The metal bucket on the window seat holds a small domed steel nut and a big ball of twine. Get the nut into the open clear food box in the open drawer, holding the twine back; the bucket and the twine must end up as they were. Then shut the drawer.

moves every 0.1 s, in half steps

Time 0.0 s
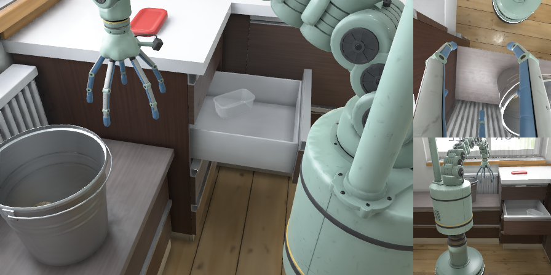C540 R450643462500600500416500446182t500400692i595469692m559581692r441581692l405469692e490542437

hold
R497500495500494500500t500506500i494502500m497495500r503495500l506502500
R493496490500486500500t500512500i489504500m493491500r507491500l511504500
R485492481502476501500t500511500i489503500m493491500r507491500l511503500
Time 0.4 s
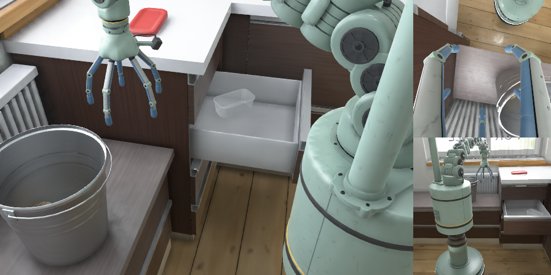C540 R449642460500600500420500440168t500410692i585472692m553573692r447573692l415472692e490541436

R480490476502468501500t500508500i490503500m494491500r506491500l510503500
R477490471502464501500t500505500i490503500m494491500r506491500l510503500
R476492468501464502500t500505500i490503500m494491500r506491500l510503500
R474492466501464502500t500506500i490503500m494491500r506491500l510503500
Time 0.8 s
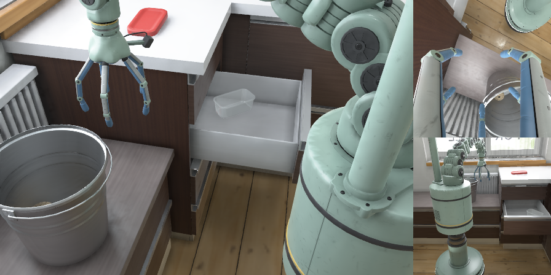C540 R444640454499600502438501421143t500418692i572476692m545561692r455561692l428476692e487540431

R474492466502464501500t500508500i490503500m494491500r506491500l510503500
R473494465502464501500t500508500i490503500m494491500r506491500l510503500
R471494463501462502500t500509500i489503500m493491500r507491500l511503500
R471494463501464502500t500509500i489504500m493491500r507491500l511504500
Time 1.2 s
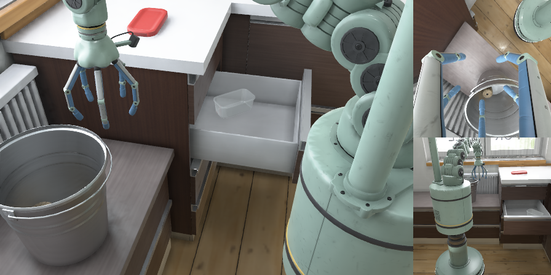C540 R439639446498600503461502408116t500430692i559481692m536550692r464550692l441481692e485540426

R471494463502464501500t500509500i489504500m493491500r507491500l511504500
R470496460500464500500t500509500i489504500m493491500r507491500l511504500
R472498461500464500500t500510500i489504500m493490500r507490500l511504500
R470498460501464502500t500510500i488504500m493490500r507490500l512504500
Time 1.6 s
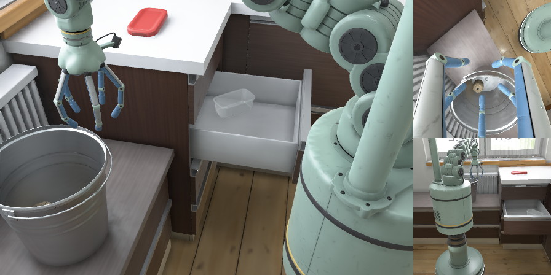C540 R432638438497600503487503401086t500443692i544486692m527537692r473537692l456486692e482542421

R468496460501462502500t500510500i488504500m493490500r507490500l512504500
R469496462501464502500t500512500i488504500m493490500r507490500l512504500
R469500462501464502500t500512500i488504500m492490500r508490500l512504500
R472500461502464501500t500512500i489503500m493491500r507491500l511503500
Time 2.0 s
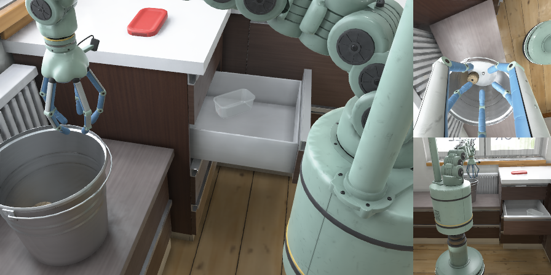C540 R425637430495600504514504401054t500459692i528491692m517524692r483524692l472491692e479545417

R473504463500464500500t500513500i494502500m497495500r503495500l506502500
R469506462499464502500t500513500i497501500m498497500r502497500l503501500
R471506465501464502500t500503499i496501499m497496499r503496499l504501499
R473512465501464502500t500507498i487504496m492489496r508489496l513504496
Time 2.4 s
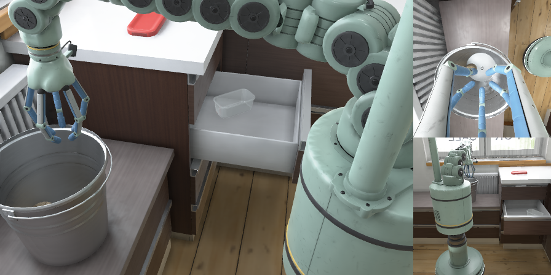C540 R420639422494600503540505408036t500471691i521493691m513518691r487518691l479493691e476552414

R473514465501462502500t500502499i498501499m499499499r501499499l502501499
R474520466501462502500t500508499i494502498m496495498r504495498l506502498e483532480
R474524468501464502500t500501501i507498502m505506502r495506502l493498502e482524476
R477522472501468502500i506498502l494498502e483524479
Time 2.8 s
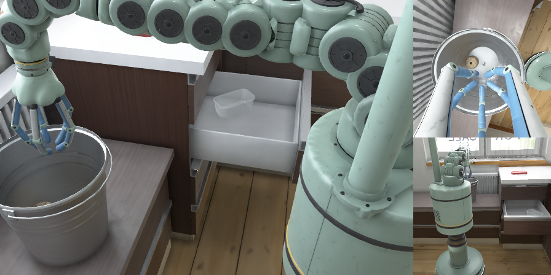C540 R414643415492600502562507422030t500477691i519494690m512516690r488516690l481494690e472560409

R481524478502474501500e486522477
R490518485502482501500e492506485
R495508494e497496495
Re500492500
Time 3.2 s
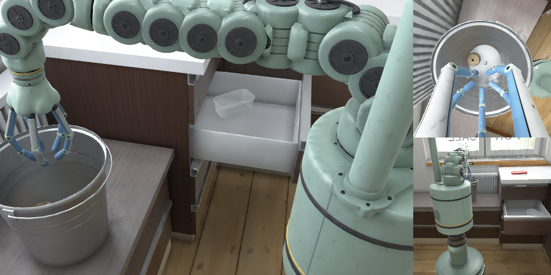C540 R412646413492600502570507429036t500476691i523493691m514520691r486520691l477493691e470563406

hold
hold
R500502500
R500510500e500512500
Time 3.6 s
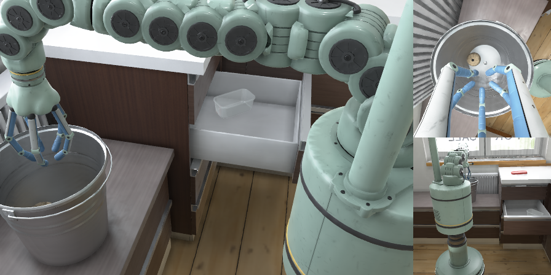C540 R412646412491600502570507429036t500476691i523493691m514520691r486520691l477493691e470562406

R500524500e500526500
R500540500e500540500
R500550500e499548502
R500552500e500546500
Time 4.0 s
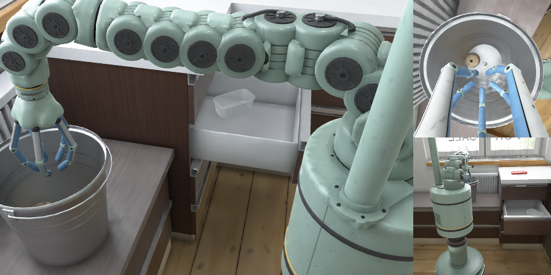C540 R412655412492600502570507429036t500476691i523493691m514520691r486520691l477493691e470570406

R500546500e500542500
R500544500e500542500
R500546500e500546500
R500546500e500546500
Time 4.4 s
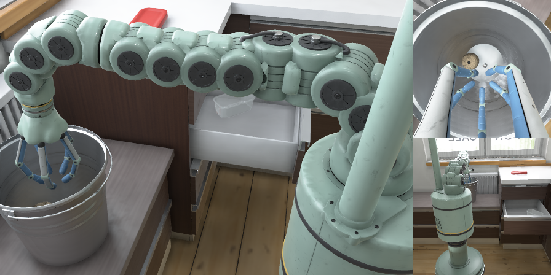C540 R412665412492600502570507429036t500476691i523493691m514520691r486520691l477493691e470579406

R500542500e500544500
R500534500e500540500
R500520500
R500506500
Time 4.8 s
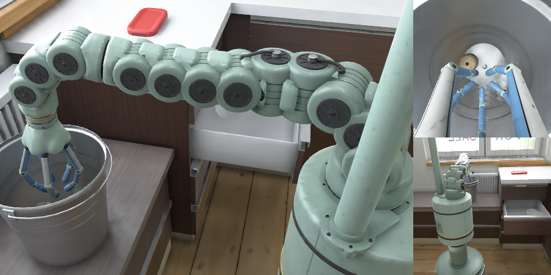C540 R412670412491600502570508429036t500476691i523493691m514520691r486520691l477493691e470587406

hold
hold
hold
hold
R502524501
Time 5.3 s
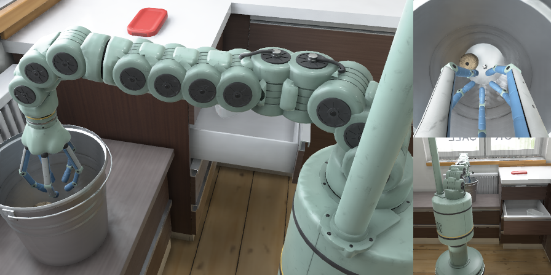C540 R412671412491600502570507429036t500476691i523493691m514520691r486520691l477493691e470587406

R502550499502502499500
R502574499502504499500
R503586497504504499500
R504588499
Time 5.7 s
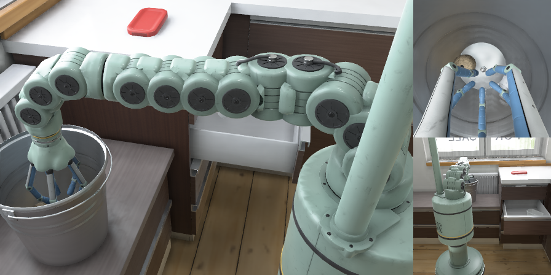C540 R413684412493600504569508428036t500476691i523493691m514520691r486520691l477493691e469596405

R501586496502502501500
R498578499e489544487
R496568499e491536487
R498554499e493530488
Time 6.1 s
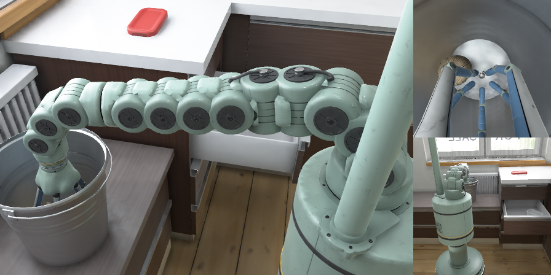C540 R413701412494600504568507427036t500476691i523493691m514520691r486520691l477493691e467607403

R497542503e495524488
R496534499
R499526502
R499522498502500501500e501516490
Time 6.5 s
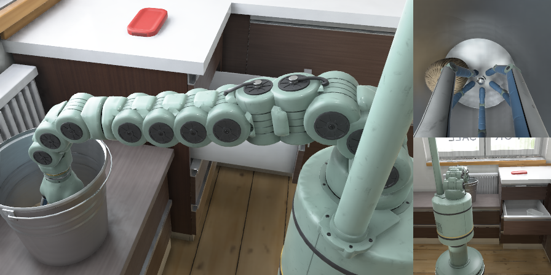C540 R413709412493600504568508427036t500476691i523493691m514520691r486520691l477493691e467614402

R498518499e499518487
hold
R501506502
hold
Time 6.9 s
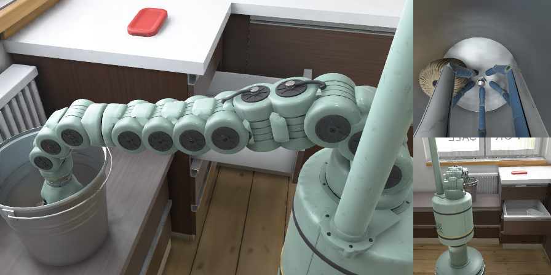C540 R413711412493600505568509427036t500476691i523493691m514520691r486520691l477493691e467616400

hold
hold
R499502498t500505500i495502500m497496500r503496500l505502500
R499504498
